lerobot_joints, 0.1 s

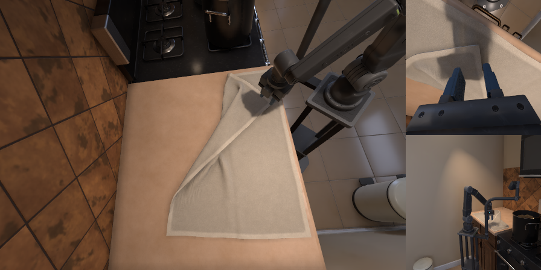R joints 32 0 134 -6 44 160, 213 -204 74, -1 -8 -100, 13 99 -8, 36. Camera 629 -67 704, -21 -33 -92, -66 74 -12
{"j1.pos": 31.6, "j2.pos": 0.3, "j3.pos": 133.9, "j4.pos": -5.9, "j5.pos": 44.1, "j6.pos": 159.8, "grip.pos": 38}

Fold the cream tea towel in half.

{"j1.pos": 31.4, "j2.pos": 1.4, "j3.pos": 134.5, "j4.pos": -6.1, "j5.pos": 42.5, "j6.pos": 160.3, "grip.pos": 38}
